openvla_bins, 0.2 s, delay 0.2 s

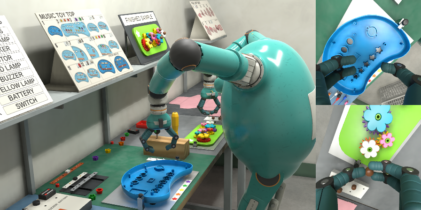R 265 50 2166, 3 97 26, -98 7 -17, 6, tips 0 -13 129, 12 8 129, -12 12 130. L 7 170 1550, 3 97 25, 98 -8 20, 44, tips 0 31 129, 12 -30 130, -12 -30 131. Base. Camera 677, -3 -97 -25

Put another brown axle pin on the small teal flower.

112 139 86 128 128 128 0 128 128 128 128 128 128 128 128 128 128 128 128 128 128 128 88 128 128 128 128 128 128 128 128 128 128 128 128
